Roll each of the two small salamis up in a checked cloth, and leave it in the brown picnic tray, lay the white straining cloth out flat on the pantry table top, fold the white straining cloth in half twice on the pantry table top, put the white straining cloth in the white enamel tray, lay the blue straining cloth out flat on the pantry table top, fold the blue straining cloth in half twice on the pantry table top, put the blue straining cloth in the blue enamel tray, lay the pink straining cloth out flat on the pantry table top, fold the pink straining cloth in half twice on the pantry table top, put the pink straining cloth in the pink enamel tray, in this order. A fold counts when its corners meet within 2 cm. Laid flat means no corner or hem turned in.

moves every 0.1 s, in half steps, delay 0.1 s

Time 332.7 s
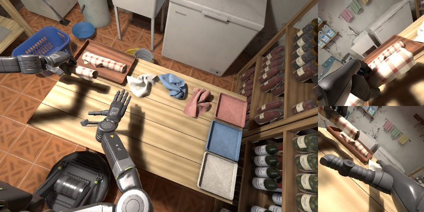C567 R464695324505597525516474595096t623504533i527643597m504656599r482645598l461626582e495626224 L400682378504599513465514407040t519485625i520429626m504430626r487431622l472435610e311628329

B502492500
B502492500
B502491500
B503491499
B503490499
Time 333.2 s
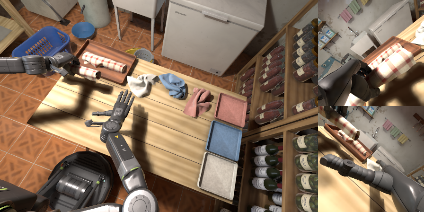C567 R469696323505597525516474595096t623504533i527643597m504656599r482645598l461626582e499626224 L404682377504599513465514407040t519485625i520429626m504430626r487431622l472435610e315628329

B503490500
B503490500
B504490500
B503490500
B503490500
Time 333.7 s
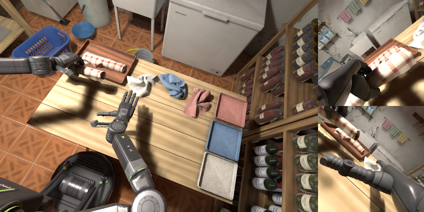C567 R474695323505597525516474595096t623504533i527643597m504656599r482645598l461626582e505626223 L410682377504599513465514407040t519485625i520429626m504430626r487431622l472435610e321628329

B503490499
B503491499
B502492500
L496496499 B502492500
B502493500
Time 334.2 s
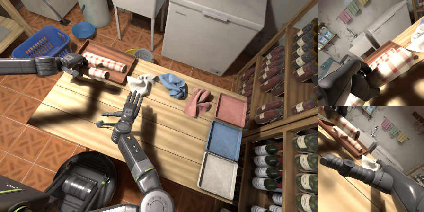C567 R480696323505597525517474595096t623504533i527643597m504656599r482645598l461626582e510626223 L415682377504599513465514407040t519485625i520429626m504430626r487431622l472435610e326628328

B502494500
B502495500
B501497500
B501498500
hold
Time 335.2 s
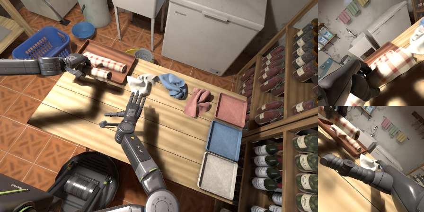C567 R483695322505597525517474595096t623504533i527643597m504656599r482645598l461626582e514626223 L418682377504599513465514407040t519485625i520429626m504430626r487431622l472435610e330628328

B502494500
B502494500
B502493499
B502492499
B503491500
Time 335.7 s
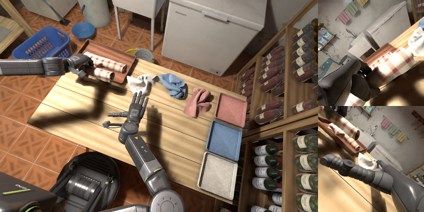C567 R487696322505597525517474595096t623504533i527643597m504656599r482645598l461626582e517626223 L422682377504599513465514408040t519485625i520429626m504430626r487431622l472435610e334628328

B503491500
R499498499 B503490500
B503490500
B503490500
B503490499
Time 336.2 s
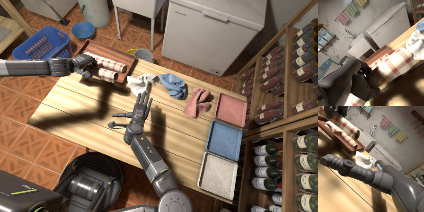C567 R492696322505597525517474595096t623504533i527643597m504656599r482645598l461626582e522626222 L428682376504599513465514407040t519485625i520429626m504430626r487431622l472435610e339628328

B503489499
B503490500
B503490500
B503490500
B503491500
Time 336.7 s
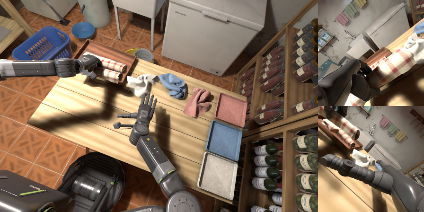C567 R498696321505597525517474595096t623504533i527643597m504656599r482645598l461626582e528626222 L434682376504599513465514408040t520485625i520429626m504430626r487431622l472435610e345628328

B503492500
B502492500
B502493500
B502494500
B502495499
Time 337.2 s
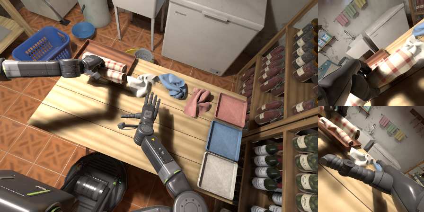C567 R502696321505597525517474595096t623504533i527643597m504656599r482645598l461626582e533626221 L438682376504599513465514408040t520485625i520429626m504430626r487431622l472435610e349628327

B501496500
B501497500
hold
hold
hold
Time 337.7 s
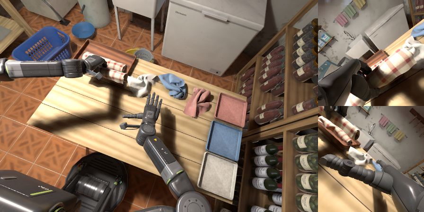C567 R504696321505597525517474595096t623504533i527643597m504656599r482645598l461626582e535626221 L440682376504599513464514408040t520485625i520429626m504430626r487431622l472435610e351628327

hold
hold
hold
Li500519495l501503499
Lm500511496
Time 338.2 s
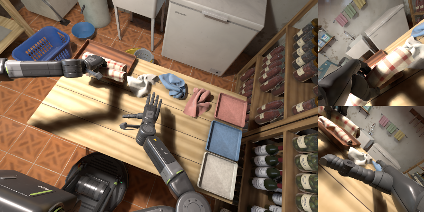C567 R504696321505597525517474595096t623504533i527643597m504656599r482645598l461626582e535626221 L440682376504599513464514408039t520484625i520429626m504430626r487431622l472435610e351628327

hold
hold
hold
hold
hold
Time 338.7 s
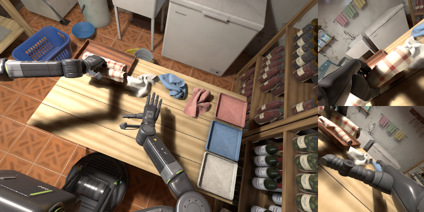C567 R504696321505597525517474595096t623504533i527643597m504656599r482645598l461626582e535626221 L440682376504599513464514408039t520484625i521429626m503430626r487431622l472436609e351628327

hold
hold
hold
hold
hold
hold
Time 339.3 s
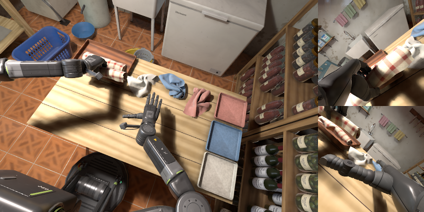C567 R504696321505597525517474595096t623504533i527643597m504656599r482645598l461626582e535626221 L440682376504599513464514408039t520484625i521429626m503430626r487431622l472436609e351628327

hold
hold
hold
hold
hold
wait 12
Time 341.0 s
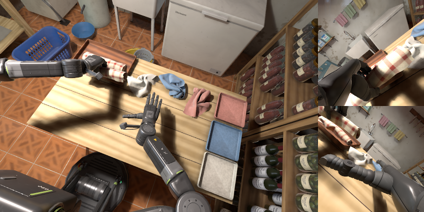C567 R504696321505597525517474595096t623504533i527643597m504656599r482645598l461626582e535626221 L440682376504599513464514408039t520484625i521429626m503430626r487431622l472436609e351628327

hold
hold
hold
hold
hold
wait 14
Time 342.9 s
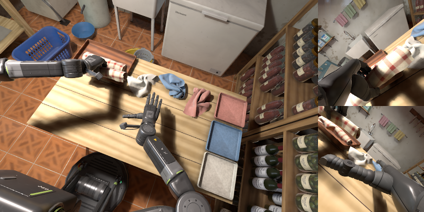C567 R504696321505597525517474595096t623504533i527643597m504656599r482645598l461626582e535626221 L440682376504599513464514408039t520484625i521429626m503430626r487431622l472436609e351628327

L489500509
L478504521
L465510535500498500500
L459512541
L456514544500498500500
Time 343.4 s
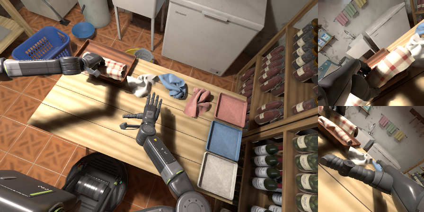C567 R504696321505597525517474595096t623504533i527643597m504656599r482645598l461626582e535626221 L435684381504599513465514407039t520484625i521429626m503430626r487431622l472436609e349629327

L459516541500498500500
L465520538
L470526535501498499500e494512500
L479534529
L487540526
